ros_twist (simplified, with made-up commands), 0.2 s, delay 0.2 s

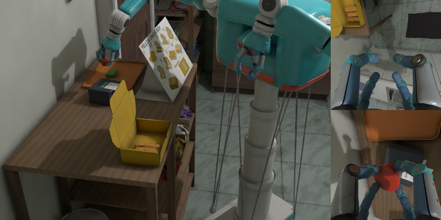R 422 -587 183, 22 -32 -92, 20 94 -28, 37, tips 0 -24 121, 28 0 122, 0 27 122, -25 0 121. L 399 200 392, 33 -12 -94, -93 15 -34, 38, tips 0 26 123, 26 0 123, 0 -25 123, -26 0 123. Base. Camera 1333 959 953, -54 -67 -51, -77 64 -2

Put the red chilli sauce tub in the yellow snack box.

right_twist: {linear: {x: 0.016, y: 0.231, z: 0.060}, angular: {x: 0.01, y: 0.00, z: 0.04}}
right_gripper: {position: 0.022}
right_thumb: {thumb_x: 0.000, thumb_y: 0.000, thumb_z: 0.000}
right_index: {index_x: 0.000, index_y: 0.000, index_z: 0.000}
right_middle: {middle_x: 0.000, middle_y: 0.000, middle_z: 0.000}
right_ring: {ring_x: 0.000, ring_y: 0.000, ring_z: 0.000}
left_twist: {linear: {x: 0.000, y: 0.000, z: 0.000}, angular: {x: 0.00, y: 0.00, z: 0.00}}
left_gripper: {position: 0.038}
left_thumb: {thumb_x: 0.000, thumb_y: 0.000, thumb_z: 0.000}
left_index: {index_x: 0.000, index_y: 0.000, index_z: 0.000}
left_middle: {middle_x: 0.000, middle_y: 0.000, middle_z: 0.000}
left_ring: {ring_x: 0.000, ring_y: 0.000, ring_z: 0.000}
cmd_vel: {linear: {x: 0.000, y: 0.000}, angular: {z: 0.00}}
